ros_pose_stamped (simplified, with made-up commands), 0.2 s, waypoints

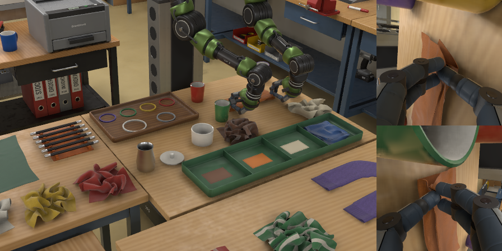R 397 -25 35, -82 0 -57, -57 1 82, 0, tips 0 -8 146, 12 4 147, -12 4 147. L 398 192 34, -82 0 -57, 57 12 -81, 0, tips 0 7 144, 12 -3 146, -12 -5 147. Base. Camera 1861 -1159 1003, -73 46 -50, 52 85 1
right_pose: {position: {x: 0.3971, y: -0.0254, z: 0.0347}, orientation: {x: 0.624, y: -0.630, z: -0.327, w: 0.327}}
right_gripper: {position: 0.0000}
right_thumb: {thumb_x: 0.0000, thumb_y: -0.0081, thumb_z: 0.1462}
right_index: {index_x: 0.0115, index_y: 0.0045, index_z: 0.1470}
right_middle: {middle_x: -0.0115, middle_y: 0.0042, middle_z: 0.1475}
left_pose: {position: {x: 0.3981, y: 0.1916, z: 0.0343}, orientation: {x: -0.589, y: -0.663, z: 0.305, w: 0.347}}
left_gripper: {position: 0.0000}
left_thumb: {thumb_x: 0.0000, thumb_y: 0.0071, thumb_z: 0.1444}
left_index: {index_x: 0.0115, index_y: -0.0028, index_z: 0.1459}
left_middle: {middle_x: -0.0115, middle_y: -0.0050, middle_z: 0.1465}
base: {forward: 0.0000, left: 0.0000, turn_left: 0.000}

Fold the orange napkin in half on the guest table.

right_pose: {position: {x: 0.3970, y: -0.0252, z: 0.0437}, orientation: {x: 0.628, y: -0.634, z: -0.320, w: 0.319}}
right_thumb: {thumb_x: 0.0000, thumb_y: 0.0121, thumb_z: 0.1358}
right_index: {index_x: 0.0115, index_y: -0.0097, index_z: 0.1402}
right_middle: {middle_x: -0.0115, middle_y: -0.0116, middle_z: 0.1396}
left_pose: {position: {x: 0.3980, y: 0.1918, z: 0.0432}, orientation: {x: -0.594, y: -0.668, z: 0.297, w: 0.336}}
left_gripper: {position: 0.0004}
left_thumb: {thumb_x: 0.0000, thumb_y: -0.0076, thumb_z: 0.1371}
left_index: {index_x: 0.0115, index_y: 0.0085, index_z: 0.1404}
left_middle: {middle_x: -0.0115, middle_y: 0.0079, middle_z: 0.1407}
base: {forward: -0.0001, left: 0.0002, turn_left: 0.000}
